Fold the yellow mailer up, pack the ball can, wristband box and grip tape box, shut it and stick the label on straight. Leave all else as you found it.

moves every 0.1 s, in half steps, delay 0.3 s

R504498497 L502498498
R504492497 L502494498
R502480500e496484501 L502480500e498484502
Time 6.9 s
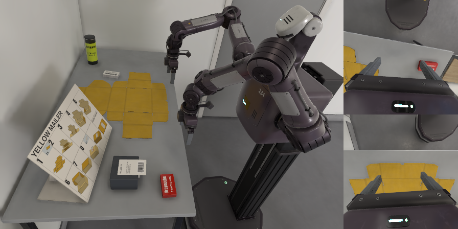C540 R516669534500600500518500402110e586579547 L533672422500600500518500402110e568553371

R502462500e496466501 L504464499e496468503
R504452497e496456499 L504452497e498458502
R504446497e498456498 L504448497e502456502
R504452497e496460499 L502454498e501460504
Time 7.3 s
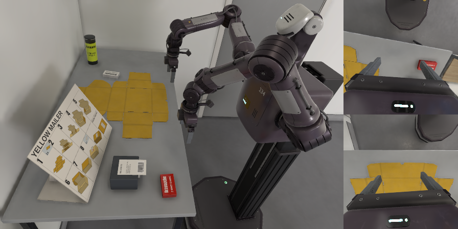C540 R516666534500600500518500402110e586577547 L533669422500600500518500402110e569552371

R504460499e496462501 L502462498e497464504
R504466499e494464501 L502466498e495466505
R502474500e492470503 L502476500e491472507
hold
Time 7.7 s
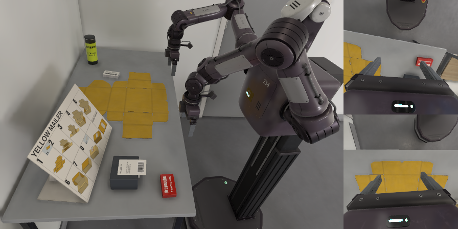C540 R516655534500600500518500402110e586567547 L533659422500600500518500402110e569542371

R504498497
L502498498
hold
L504496497
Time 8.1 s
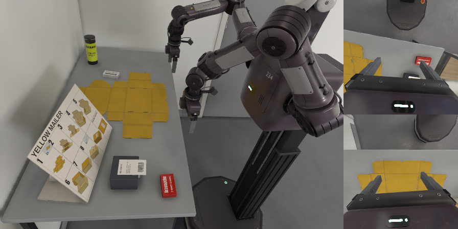C540 R516651534500600500518500402110e586561547 L533655422500600499518499402110e568536372

R504496499500500500460 L501498496500492500460
R502498500500500500460 L496498488500474500460
R502498498500500500460 L489498479500452500460
L484500470500428500500
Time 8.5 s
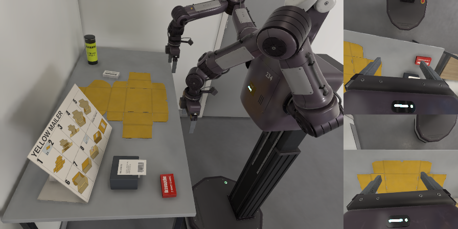C540 R516651534500600500518500402110e586561547 L533655422500600500519499402110e568536371

L481502462500412500500
R504498497500500502460 L481502462500408502460
R504498499500500502460 L481502462500408502460
R504498499500500500460 L481502462500408500460
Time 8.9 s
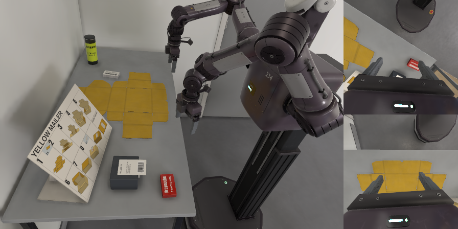C540 R516651534500600500518500402093e586561547 L530655417501600500559499419093e566538366

R504498499500500500460 L481504462500406500460
R504498499500500500460 L479504462500406500460e488522471
R504498497500500500472 L481506462500408500462
L481506462500408500500
